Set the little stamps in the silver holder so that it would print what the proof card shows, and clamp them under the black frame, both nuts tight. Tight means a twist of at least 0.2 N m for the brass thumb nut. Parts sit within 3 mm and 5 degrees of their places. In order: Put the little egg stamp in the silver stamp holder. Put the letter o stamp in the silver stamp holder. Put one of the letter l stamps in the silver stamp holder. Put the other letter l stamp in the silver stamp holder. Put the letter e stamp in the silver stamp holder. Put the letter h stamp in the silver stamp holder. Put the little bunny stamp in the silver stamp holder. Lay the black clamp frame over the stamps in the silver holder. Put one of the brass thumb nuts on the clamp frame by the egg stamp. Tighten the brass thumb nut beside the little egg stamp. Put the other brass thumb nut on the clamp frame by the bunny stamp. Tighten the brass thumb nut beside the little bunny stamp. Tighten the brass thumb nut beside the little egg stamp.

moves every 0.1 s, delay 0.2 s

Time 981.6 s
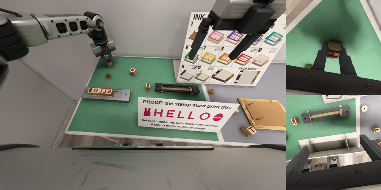C559 R551545310500600500600500501110e611522286 L448599366500600500580500559026e417527303 E500559

hold
L500498500
L500495500
L500490500
L500485500
L500481500
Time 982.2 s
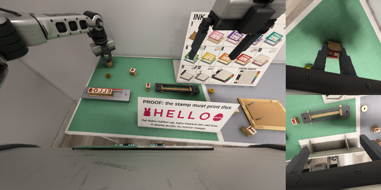C559 R551545310500600500600500501110e611522286 L448598366500600500580500559025e417526303 E500559

L500479498499499499500
L503478490499494499500
L507479480500489500500e485482492
L510486472500487501500
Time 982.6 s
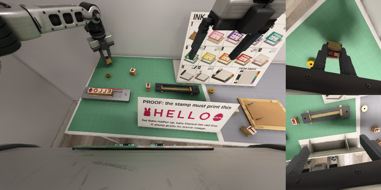C559 R551545310500600500600500501110e611522286 L448590366500600500579500561025e414521302 E500559

L511494468500486500500
L511499467499485500500
L512500467499485499500
L512500467499486500500
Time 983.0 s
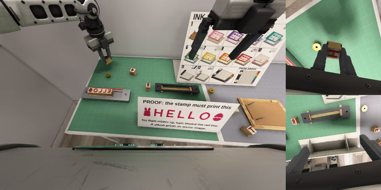C558 R551545310500600500600500501110e611522286 L453585354500600501566500575025e407516298 E500559

L512500467500486500500
L512500467500485500500
L512498466499485500500e493493494
L512498466499486500500e495492495
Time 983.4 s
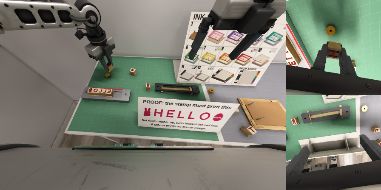C559 R551545310500600500600500501110e611522286 L458585339500600501548500588025e402514294 E500559

L512499466500486500500
L512500467500485500500
L513500468499485500500
L512501468499486500500
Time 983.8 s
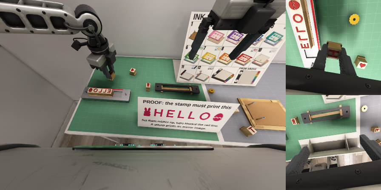C559 R551545310500600500600500501110e611522286 L463584325500600501528499596025e401512293 E500559

L511504470500488500500
L506509479500491499500
L501514488
L498515495499498500500
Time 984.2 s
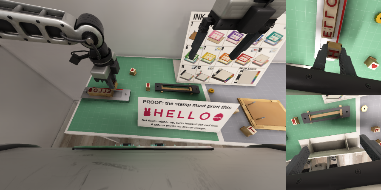C559 R551544310500600500600500501110e611521286 L468585312500600500509500600025e401512293 E500559

L497514499
L498510501
L499507500
L499504500
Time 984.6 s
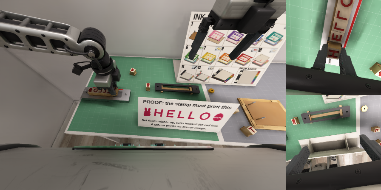C559 R551544310500600500600500501110e611521286 L468591310500600499506501600025e401515293 E500559

Le500497500
hold
L500500500
hold
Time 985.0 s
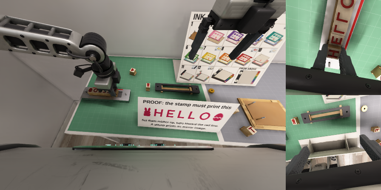C559 R551544310500600500600500501110e611521286 L467593310500600500506500600025e401515293 E500559

hold
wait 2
L500500500501500500500
hold
hold
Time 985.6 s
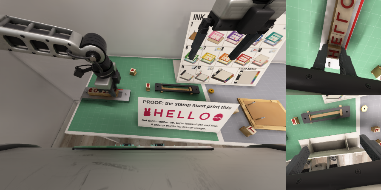C559 R551545310500600500600500501110e611522286 L467593310500600500506500600025e401515293 E500559

L500501501
L500502501
L500503500
L501503500
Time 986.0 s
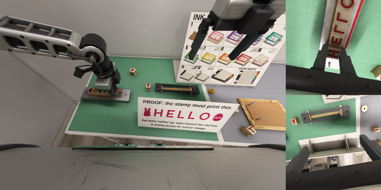C559 R551545310500600500600500501110e611522286 L467593310500600500506500600025e401515293 E500559

L501503500
L500503501
hold
L500501500
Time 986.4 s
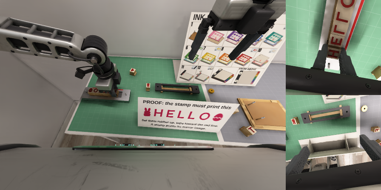C559 R551545310500600500600500501110e611522286 L467595310500600500506500600025e401516294 E500559

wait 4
L499500500
hold
L499500500
L499500500
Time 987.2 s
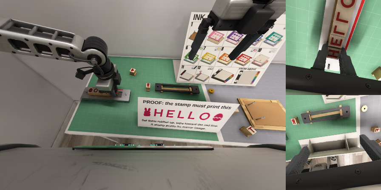C559 R551545310500600500600500501110e611522286 L467595310500600500506500600025e401516294 E500559

hold
L499501500
hold
L499500500
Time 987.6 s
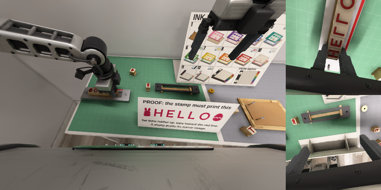C559 R551545310500600500600500501110e611522286 L467595310500600500506500600025e401516293 E500559

hold
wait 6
L499500500500501500515
hold
L500500500
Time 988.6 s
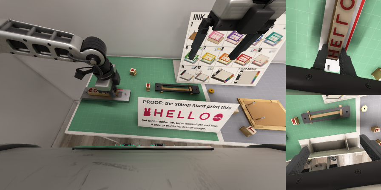C559 R551545310500600500600500501110e611522286 L466595310500600500507500600028e400516293 E500559

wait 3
L500499500
L500496500
L500491500
L500488501500499500503
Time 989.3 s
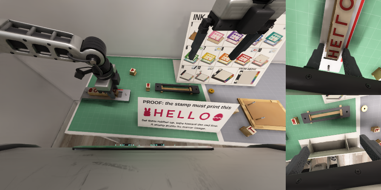C559 R551545310500600500600500501110e611522286 L466595310500600500507500600040e400516293 E500559

L502487501500497501500
L504487501499494501500
L507489502500489500500
L509492502500484500503
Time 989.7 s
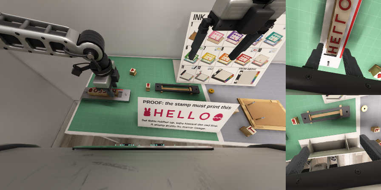C559 R551545310500600500600500501110e611522286 L467590310499600500504500600043e401513293 E500559

L510494503500482500500
L511494503500482500500
L510496502500482500500e509495505
L509499502500482500500e509497505
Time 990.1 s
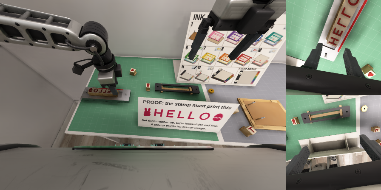C559 R551545310500600500600500501110e611522286 L471586311499600500481500598046e404512295 E500559

L508501503500482500500e506497504
L507501503500483500500
L507500503500483500500
L508500502500482500500
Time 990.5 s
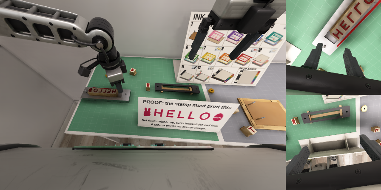C559 R551545310500600500600500501110e611521286 L474586312499600500455500589046e408511297 E500559

L507500502500482500500
L507501502500483500500
L507501502500483500500
L508500502501482500500
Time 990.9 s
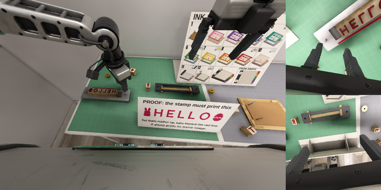C559 R551545310500600500600500501110e611522286 L477586313499600499433500575046e411511299 E500559

L508500502501482500500
L507500503500482500500
L507500502500482500500
L508500502500483500500
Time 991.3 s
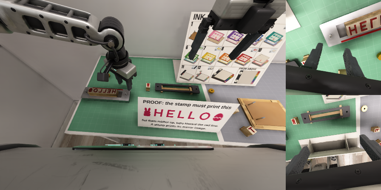C559 R551545310500600500600500501110e611522286 L481586314499600500416499554046e414511300 E500559

L509500502500483500500
L508500502500482500500e509496503
L507500502500482500500
L507500503500484500500
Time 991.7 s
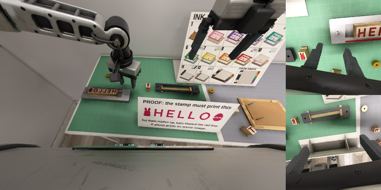C559 R551545310500600500600500501110e611522286 L484586315499600500405499530046e417510302 E500559

L504501502500490500500
hold
hold
hold
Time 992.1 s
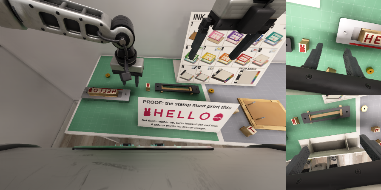C559 R551545310500600500600500501110e611522286 L486586316499600499401499511046e419510303 E500559

L504500501500493500500
L507500502500485500500
L508500502500482500500
L507500503500482500500
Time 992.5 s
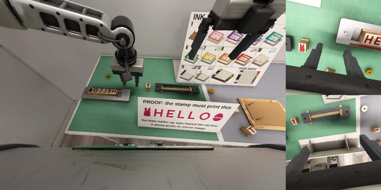C559 R551545310500600500600500501110e611522286 L487586316499600499400499504046e421510303 E500559

L508500502500482500500
L508501502501482500500
L508501503501482500500
L508501503500483500500
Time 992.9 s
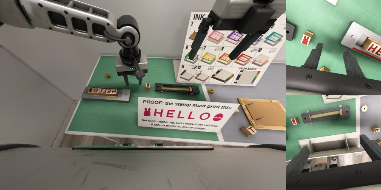C559 R551545310500600500600500501110e611522286 L491586317499600499403499477046e424510304 E500559

L508501502500483499500
L508501502500482500500
L508500502500482500500
L508500503500482500500
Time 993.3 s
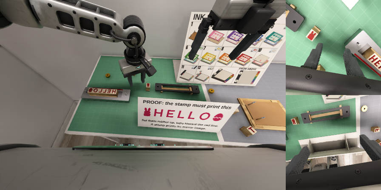C559 R551545310500600500600500501110e611522286 L494587318500600500412500452046e427510305 E500559

L507500503500483500500e509496501
L507500502500483500500
L507500502500482500500
L508500502500482500500
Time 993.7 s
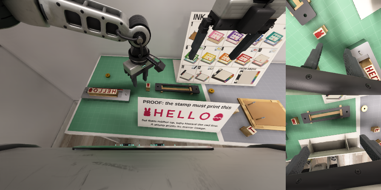C559 R551545310500600500600500501110e611522286 L497587319500600500428499431046e431509306 E500559

L508500502500482500500
L508500502500482500500
L508500502501483500500
L508501502501483500500
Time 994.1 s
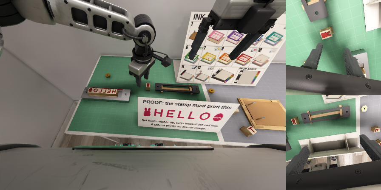C559 R551545310500600500600500501110e611521286 L501587320500600499449499414046e435509306 E500559

L508504502500482500500
L507508502500482500500
L507509502500484500500
L506509502500487500500
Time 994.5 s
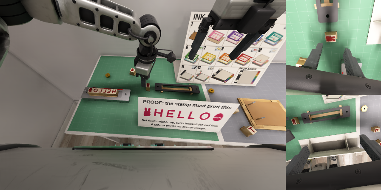C559 R551544310500600500600500501110e611521286 L504588321500600500474500403046e439509307 E500559

L504506501500491500500
L502504500500495499500
L501502501500497499500
L500501501500499500500
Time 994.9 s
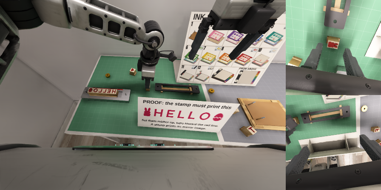C559 R551545310500600500600500501110e611521286 L507591322500600500491500400046e441511308 E500559

hold
hold
hold
L500501500
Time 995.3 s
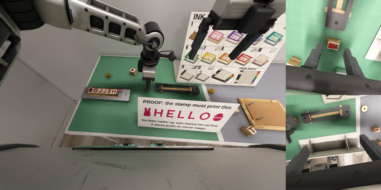C559 R551545310500600500600500501110e611521286 L507591322500600500492500400046e441511308 E500559

L500503501500500500497
L500505501
L500505500
L500506500
L500506500
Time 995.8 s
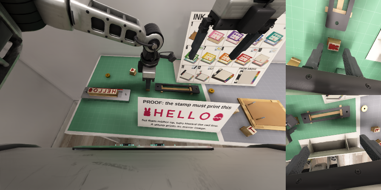C559 R551545310500600500600500501110e611521286 L507593322500600500492500400043e441512308 E500559

L500506500
L500506500
L501506500500500500497
L501506500
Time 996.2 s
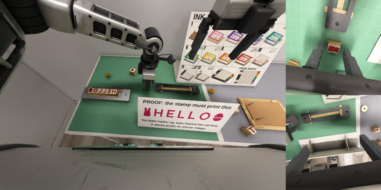C559 R551545310500600500600500501110e611521286 L507596322500600500492500400043e442513308 E500559

L500506500
L500505499
L500504499
L500503499
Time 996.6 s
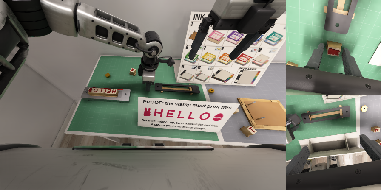C559 R551545310500600500600500501110e611521286 L507598322500600500492500400040e442515308 E500559

hold
hold
hold
L500500500501500500495
hold
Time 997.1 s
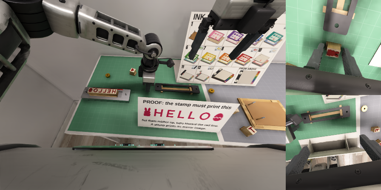C559 R551545310500600500600500501110e611521286 L507599322500600500492500400040e442515308 E500559

L500500500500501500495
hold
L500500500500500500495
hold
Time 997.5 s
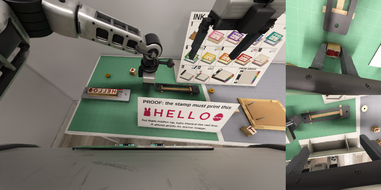C559 R551545310500600500600500501110e611522286 L507599322500600500492500400030e442515308 E500559

L500500500500500500495
hold
hold
hold
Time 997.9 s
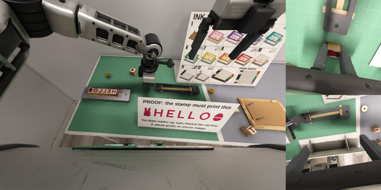C559 R551545310500600500600500501110e611521286 L507599322500600500492500400025e442515308 E500559

L500498500
L500495500
L500489500
L500485500
L500482500500501500500
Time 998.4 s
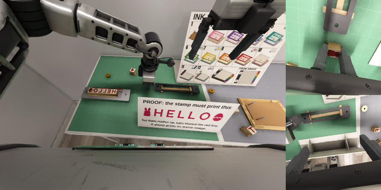C559 R551545310500600500600500501110e611521286 L507597322500600500492500400025e442514308 E500559

L499481500500503500500
L495484499499509500500
L493488497499515500500
L492490497500517500500
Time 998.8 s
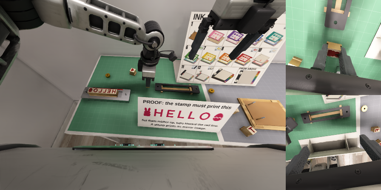C559 R551545310500600500600500501110e611522286 L506589322500600500485500401025e440510307 E500559

L492491498500517500500
L492494498500518500500
L493497498500518500500
L494499498500518500500
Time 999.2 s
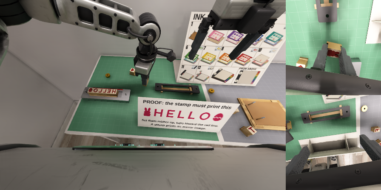C559 R551545310500600500600500501110e611522286 L503585320500600500460500408025e435508307 E500559

L494500498500517500500
L494500497500517500500
L494500497500518500500
L494499497500518500500
